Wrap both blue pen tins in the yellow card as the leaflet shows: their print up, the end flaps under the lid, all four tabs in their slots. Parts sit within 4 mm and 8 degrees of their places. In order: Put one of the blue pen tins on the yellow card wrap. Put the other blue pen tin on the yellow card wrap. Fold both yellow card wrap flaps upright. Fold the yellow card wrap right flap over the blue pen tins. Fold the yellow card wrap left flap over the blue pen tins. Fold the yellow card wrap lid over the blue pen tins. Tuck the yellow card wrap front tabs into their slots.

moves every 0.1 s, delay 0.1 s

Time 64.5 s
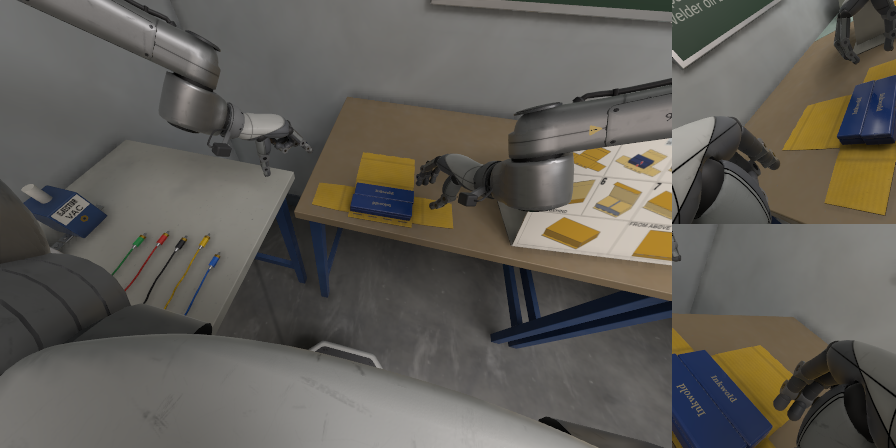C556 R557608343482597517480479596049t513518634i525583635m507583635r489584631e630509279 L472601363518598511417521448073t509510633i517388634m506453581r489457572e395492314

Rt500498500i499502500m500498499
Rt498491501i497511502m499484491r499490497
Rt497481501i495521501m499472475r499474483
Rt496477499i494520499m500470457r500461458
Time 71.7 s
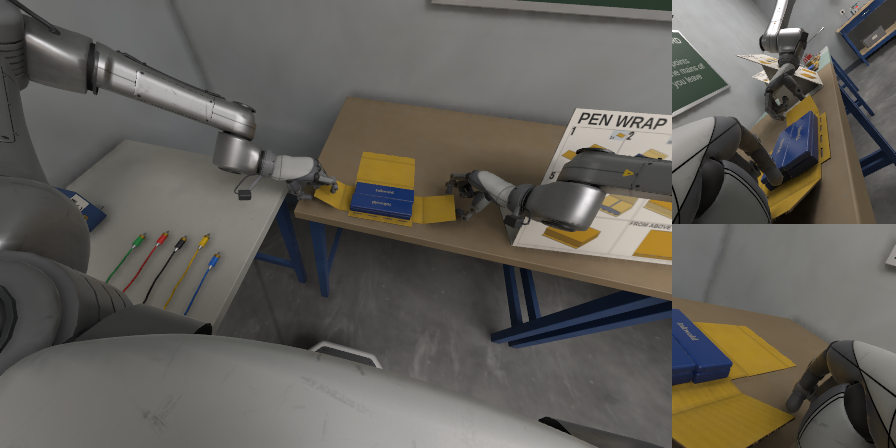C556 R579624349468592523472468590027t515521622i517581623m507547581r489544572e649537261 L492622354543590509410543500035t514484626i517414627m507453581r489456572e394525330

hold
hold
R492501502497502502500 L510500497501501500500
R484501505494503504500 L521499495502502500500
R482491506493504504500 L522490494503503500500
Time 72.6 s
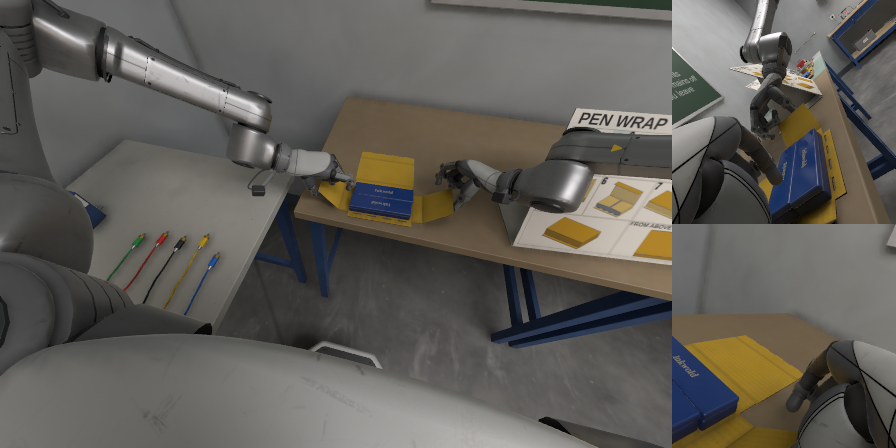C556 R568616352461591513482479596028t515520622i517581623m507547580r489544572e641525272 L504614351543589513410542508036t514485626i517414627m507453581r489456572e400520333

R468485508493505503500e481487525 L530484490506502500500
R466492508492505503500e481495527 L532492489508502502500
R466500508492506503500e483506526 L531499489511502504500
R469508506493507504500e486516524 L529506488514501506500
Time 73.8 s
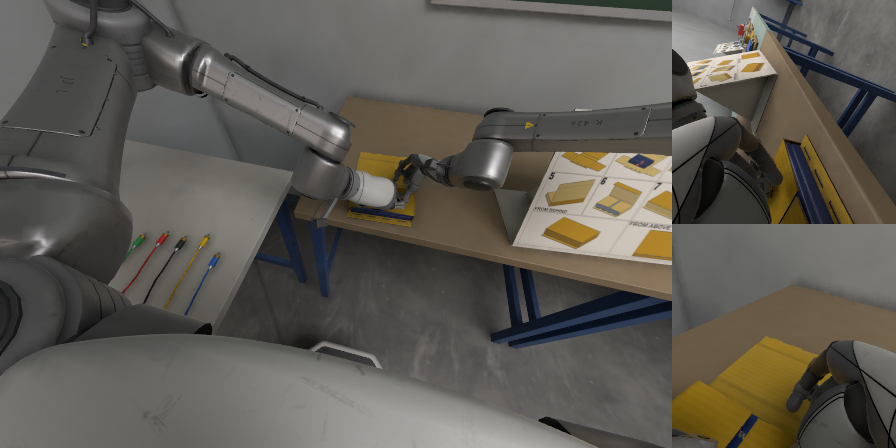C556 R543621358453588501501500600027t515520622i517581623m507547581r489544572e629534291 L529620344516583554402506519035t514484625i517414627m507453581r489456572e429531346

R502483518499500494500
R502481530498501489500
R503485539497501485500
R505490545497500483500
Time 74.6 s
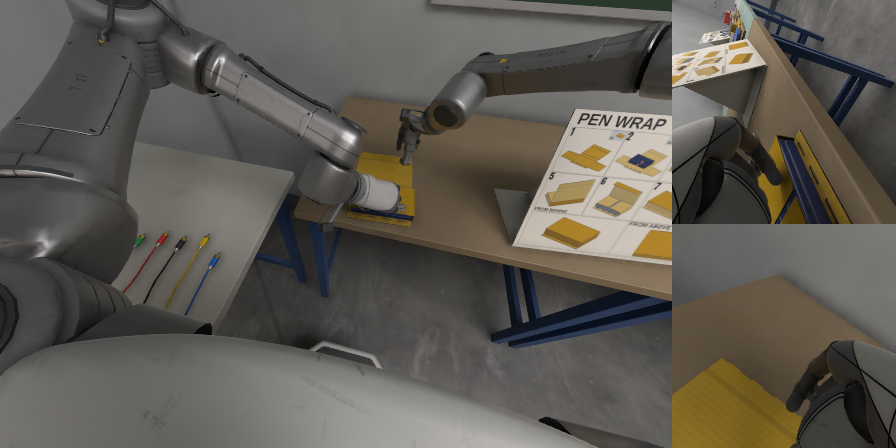C556 R548615388489599492504508600027t515520622i517581623m507547581r489544572e603526309 L529620344512582557402502517035t514484626i516414627m507453581r489456572e430531346

R503526518500500491500
R501524508 L499502499
R501519501501501498500
R501510499
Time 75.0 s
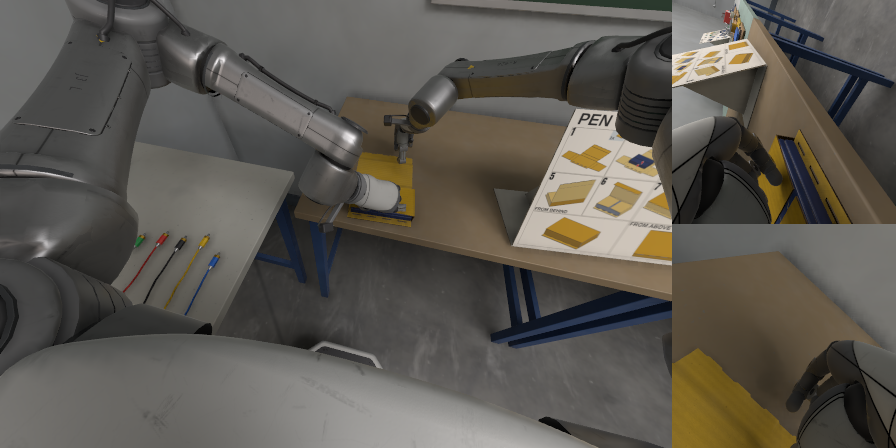C556 R550626396499600491505509599027t515520622i517581623m507547581r489544572e596534313 L529620343512582557402502517035t514484626i516414627m507453581r489456572e430531346

R500503498 Li500501500
hold
Lt500502500
Li500500499
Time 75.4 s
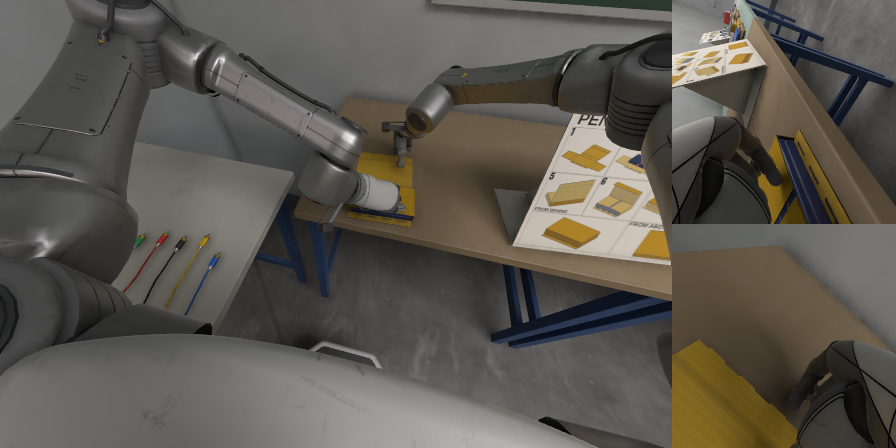C556 R550627396500600491505509599027t515520622i517581623m507547581r489544572e595534313 L529620343512582557402502518034t514484626i516414627m507453581r489456572e430531346

hold
Lt500502501
R501500498
hold
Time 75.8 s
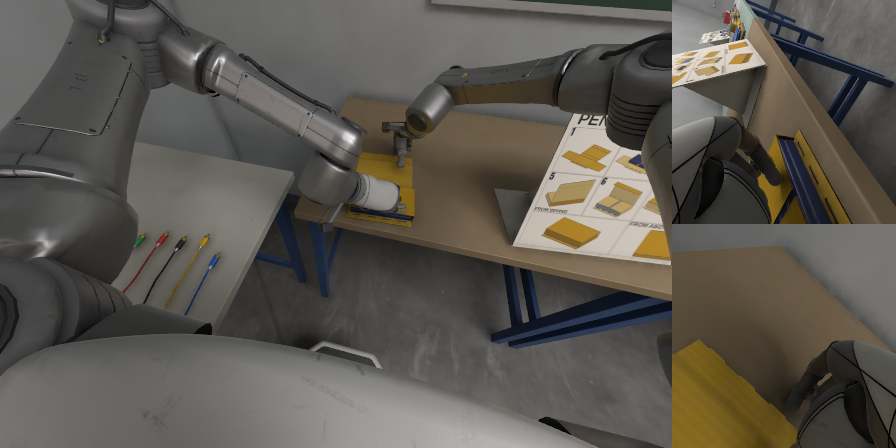C556 R550627396500600492505508600027t515520622i517581623m507547581r489544572e596534313 L529620344512582557402502518035t514484625i516414626m507453581r489456572e430531346

Lt500503501
Li500500501
hold
R498500497
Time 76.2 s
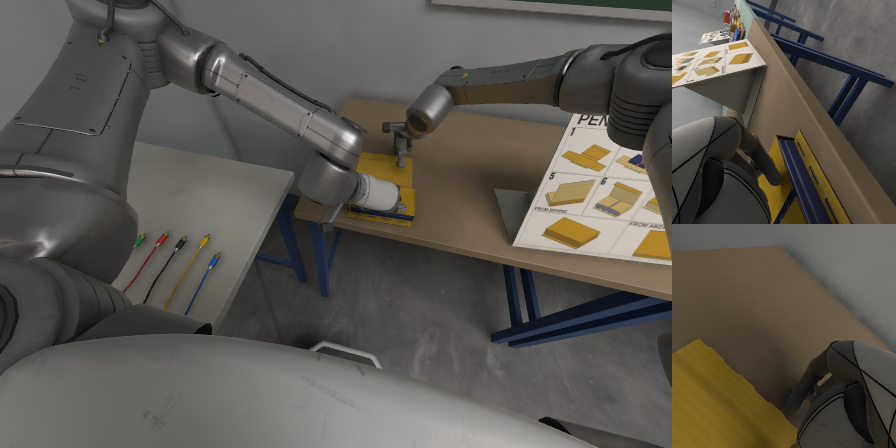C556 R550627396500600492505508600027t515520622i517581623m507547581r489544572e596534313 L529620344512582557402502518035t514484626i516414627m507453581r489456572e430531346

R494500494
R493500493
R494499494 Li500499500
R496498496i500500501
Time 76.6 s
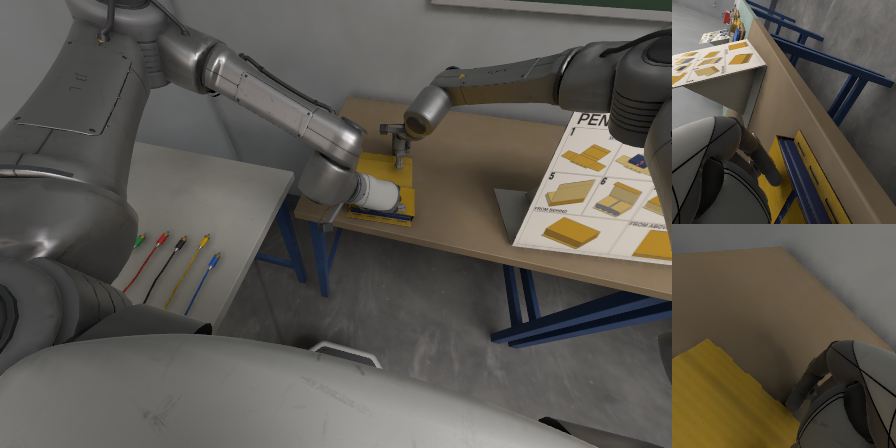C556 R548627394500600492505508600028t515520622i516582623m507547581r489544572e595532313 L529620344512582557402502518035t514484626i516414627m507453581r489456572e430531346

R497497498i500499501
R498494498
R499489498
R499482496i500497499
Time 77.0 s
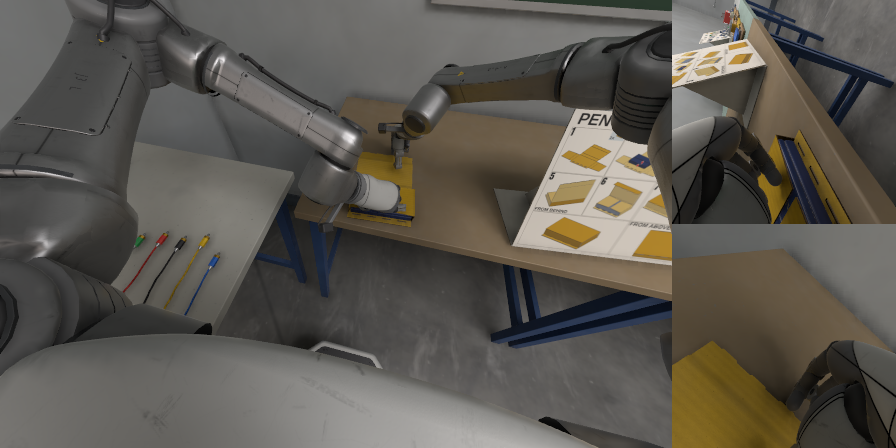C556 R547625393500600492505508600028t515520622i516583625m507547581r489544572e595531313 L529620343512582557402502518035t514484626i516414627m507453581r489456572e430531346

R499474493
R498466488i501496499e505477493
R496461481i501495499e506471490
R494462476i501494498e507471488
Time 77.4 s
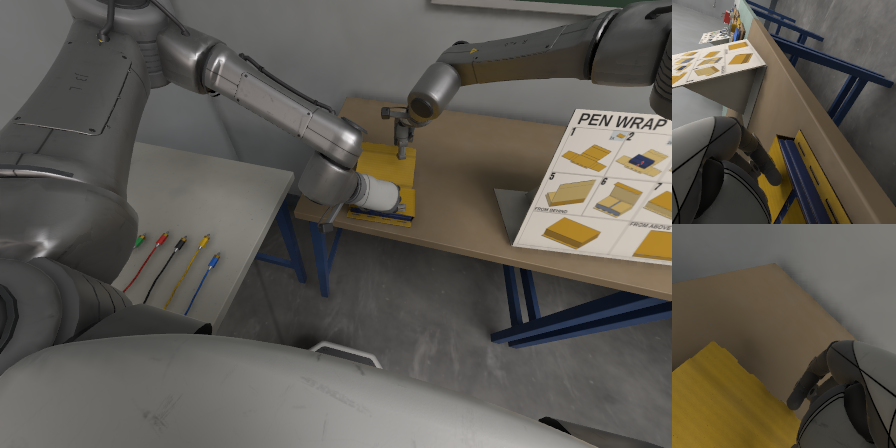C556 R547611388500600492506508600029t515520622i516585624m507547581r489544572e598519309 L529620343512582557402502518036t514485626i516414627m507453581r489456572e430531346

R494467472i501492498e508474487
R497476481497499500500i501492498e507486491 L499501501
R504487500495498501500i501493499e505504499 L499499501
R512499517494498501500i500497500 L499498501
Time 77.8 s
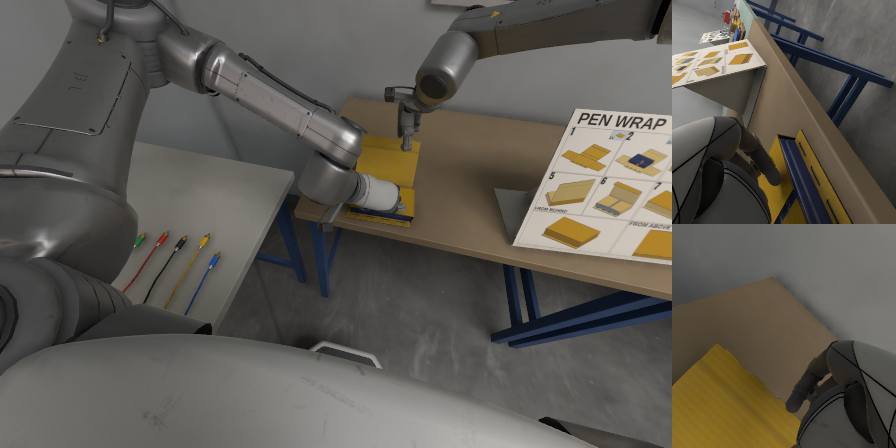C556 R546600383500599490504510599026t515520622i517578622m507547581r489544572e601512305 L529619344512582556402502517037t513486626i516413627m507453581r489456572e430531346

R518511525495499501500i500502501 L498499501i501500500
R519522525495499501500i499504501 L497499501
R519529521495499501500 L496499500
R515532514496499501500 L497500499t500500499
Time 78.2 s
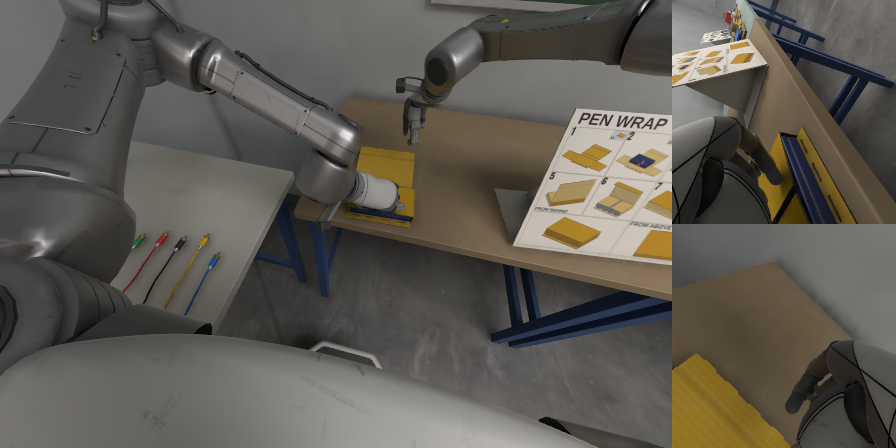C556 R554608393499598480502520598027t515520622i517580623m507547581r489544572e601525309 L527619344512582556402503517037t513486626i517413627m507453581r489456572e428530345

R510531505497499501500 L498502499i500501500
R506529500496499501500 L499502499t500499499
R504528499496499501500 L500502498
R502521499497499501500 L501502498
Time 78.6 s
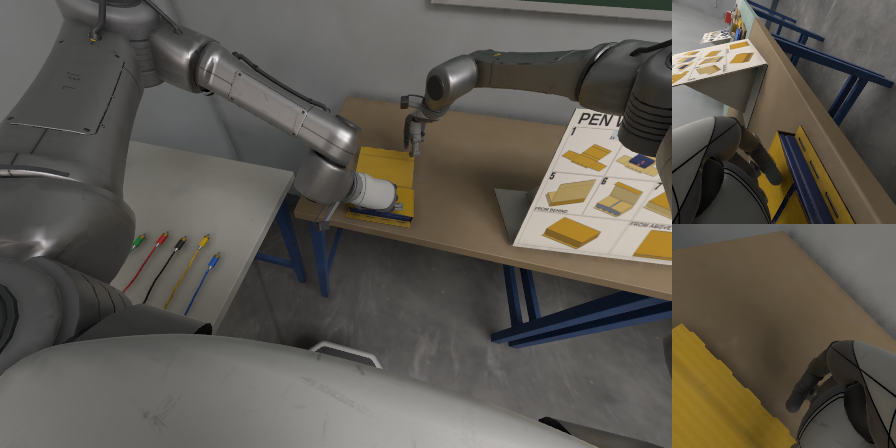C556 R557622394497596473500527596027t515520622i517581623m507547581r489544572e600538311 L527620344512582556402503517036t514485625i517414627m507453581r489456572e428531345

R501510499
L500501499t500499501
Lt500498501i499500500
hold
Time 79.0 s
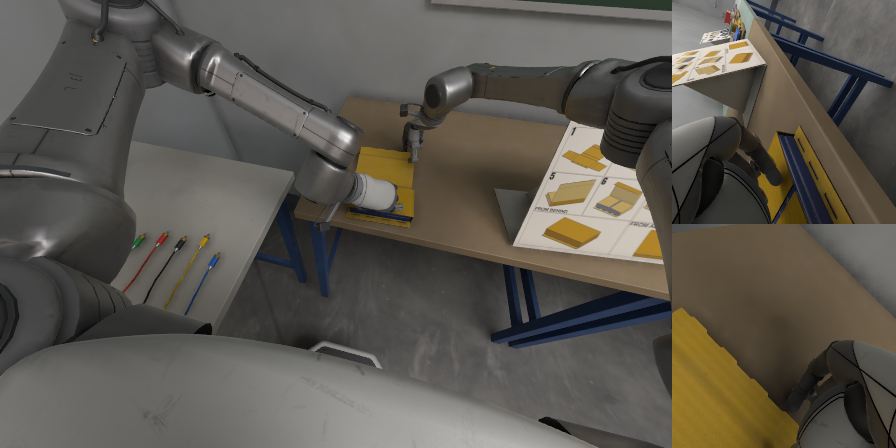C556 R557625394497596472499528596027t515520622i517581623m507547581r489544572e600540312 L527620344512582556402502517036t513486625i516414627m507453581r489456572e428531346

hold
Li500500501
R499496499 Lt500498501
R498484497501500501500
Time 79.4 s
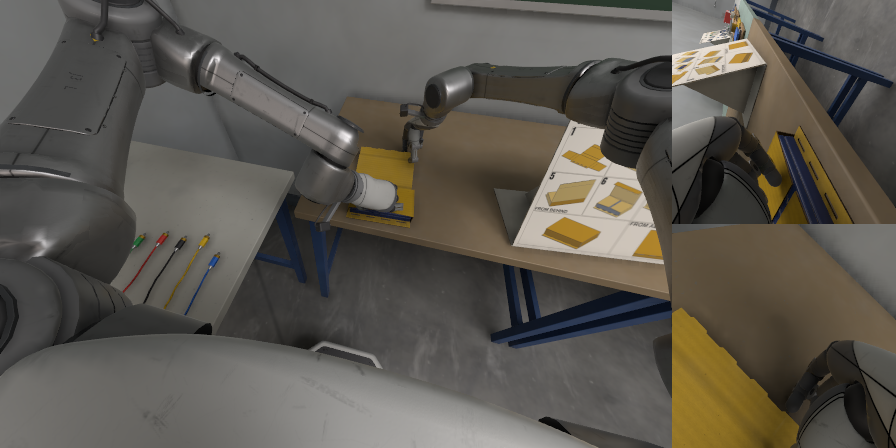C556 R557624394497596472499528596027t515520622i517581623m507547581r489544572e600540312 L527620344512582556402502517036t513486626i516414627m507453581r489456572e428531346

R495474491502500503500 Li501500500
R488475476505502509500 Lt501497500
R482482462508503516500e536480477
R479492454510503520500e539486473
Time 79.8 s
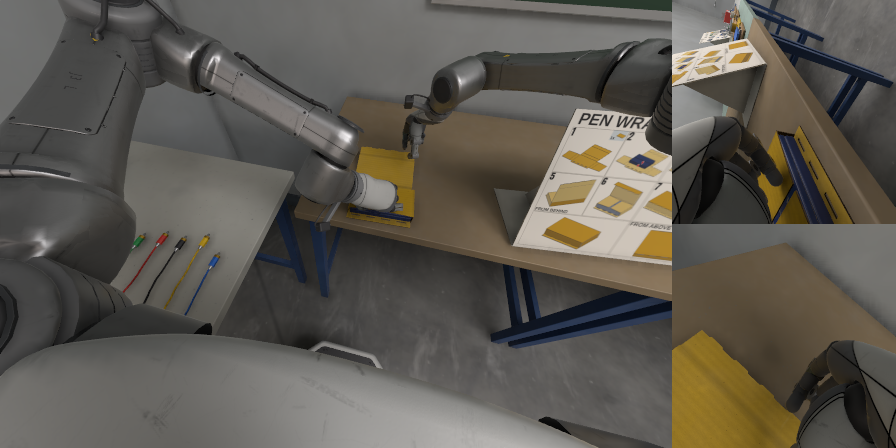C556 R552615385484597481499519598027t515520622i517581623m507547581r489544572e610530305 L527620344512582556402502517035t514485626i516414627m507453581r489456572e429531345

R477500453511504521500e534494475 L501502499500500500500i500500499
R476505457509503519500 L501501499500500503500
R477509463507502515500 L501499499501500506500
R479513475503501509500 L501498499502500507500
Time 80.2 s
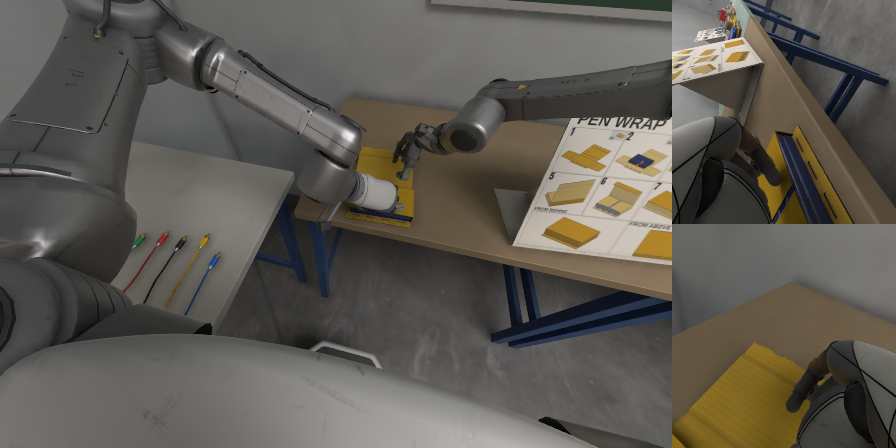C556 R541616368458591497500504600027t515520622i517581623m507547581r489544572e620527297 L527620344508582557402498517034t514483626i516414626m507453581r489456572e432528346

R482513486500500504500 L501498499501500506500
R485509494 Li501499501
R488503499500500500500 L500499500500500501500t500500501
R489500501 Lt500501500
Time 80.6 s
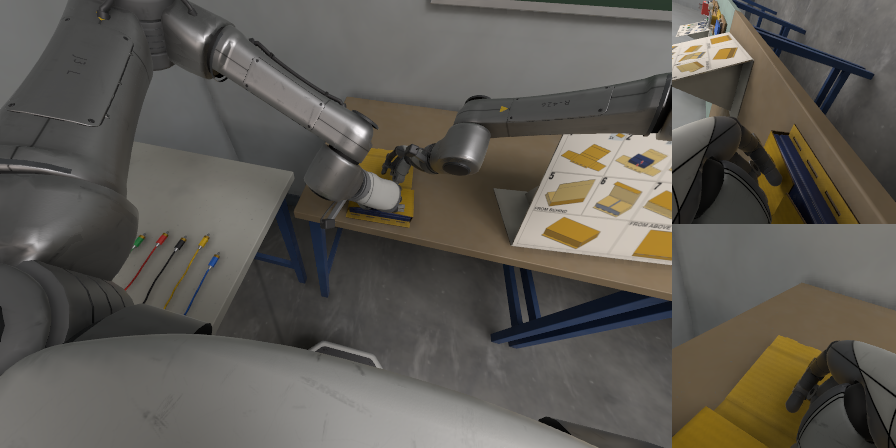C556 R534620365455589497500504600027t515520622i517581623m507547581r489544572e619531299 L527619344504582558402492517033t514483626i517414627m507453581r489456572e436524346

R491500501
hold
hold
hold
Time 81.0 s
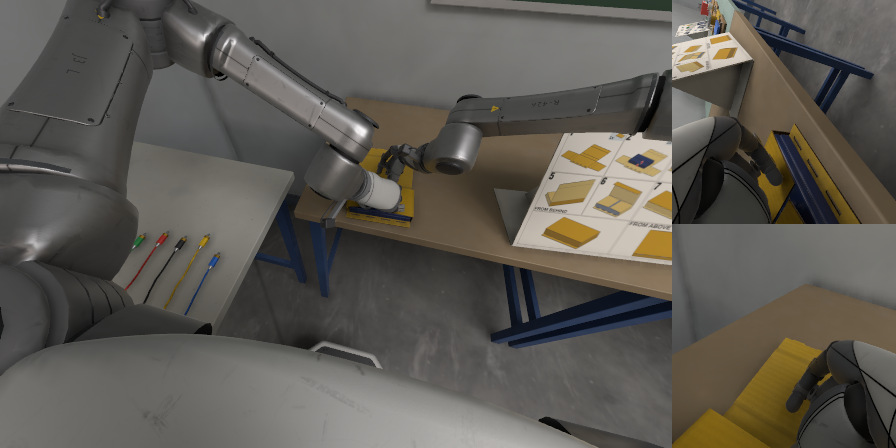C556 R532620366455589497500503600028t515520622i517581623m507547581r489544572e618532300 L527619344504582558402492517035t514485626i517414627m507453581r489456572e436524346

hold
Li499499501
R498500499
hold
Lt500498500i500498500
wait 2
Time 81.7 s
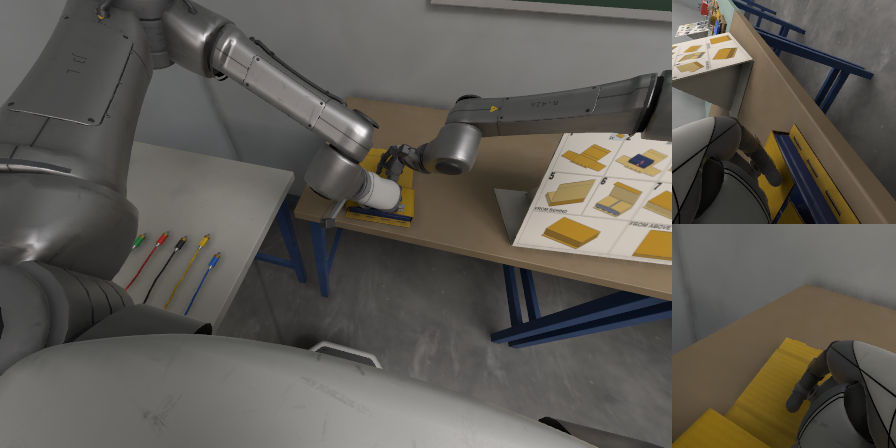C556 R532620366455589497500503600028t515520622i517581623m507547581r489544572e617532300 L527619344503582558402492517035t514485626i516414627m507453581r489456572e436524346

hold
R504497498
R510493499500500499500
R517485509497500495500 L500501499500500497500
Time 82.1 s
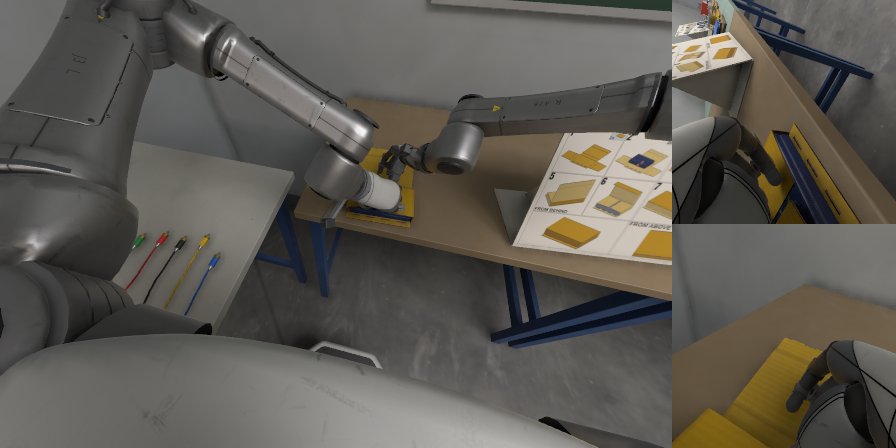C556 R534619365455589497500504600027t515520622i517581623m507547581r489544572e619531299 L527619344503582558402492517034t514483626i516414627m507453581r489456572e436524345

R522478522494499490500 L499503498499499494500i501499500
R525479534492498484500 L498503499499499493500t500501500
R528485541490497481500 L498503499499500494500
R528494543489496481500 L499502499499500496500
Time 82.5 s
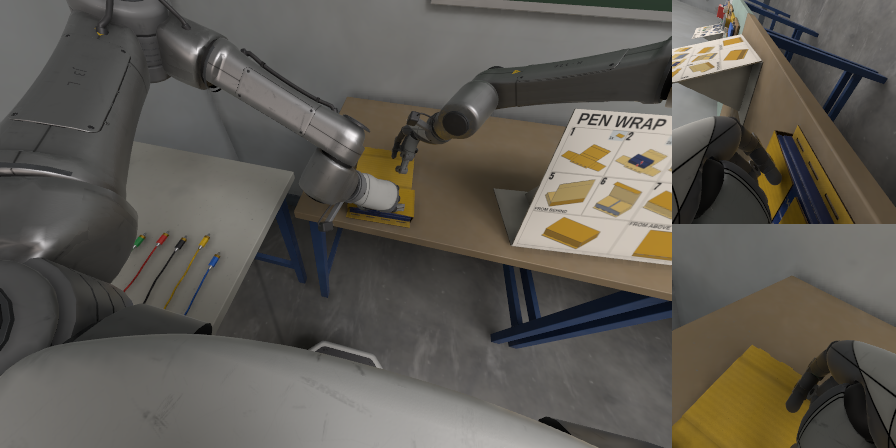C556 R546612379476596485500516599027t515520622i517581623m507547581r489544572e612524302 L528620344510582557401501517035t514483625i516413627m507453581r489456572e430530346

R527504541490496482500 Li501501500
R521517531493498487500 Lt500502500
R514527520497499492500 Li500501500
R508528508
